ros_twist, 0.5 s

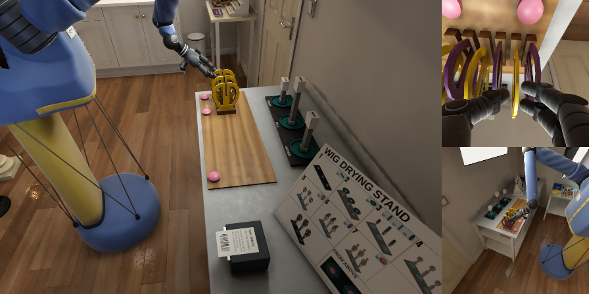R 726 -27 967, 70 -13 -70, 22 98 4, 16, tips 0 -20 177, 15 18 178, -15 18 178. Base. Camera 335 -1175 1556, 25 69 -68, 93 -37 -2

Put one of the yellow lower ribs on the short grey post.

twist: {linear: {x: 0.000, y: 0.000, z: 0.000}, angular: {x: 0.00, y: 0.00, z: 0.00}}
gripper: {position: 0.005}
thumb: {thumb_x: 0.000, thumb_y: 0.011, thumb_z: 0.000}
index: {index_x: 0.000, index_y: -0.011, index_z: 0.000}
middle: {middle_x: 0.000, middle_y: -0.011, middle_z: 0.000}
cmd_vel: {linear: {x: 0.000, y: 0.000}, angular: {z: 0.000}}
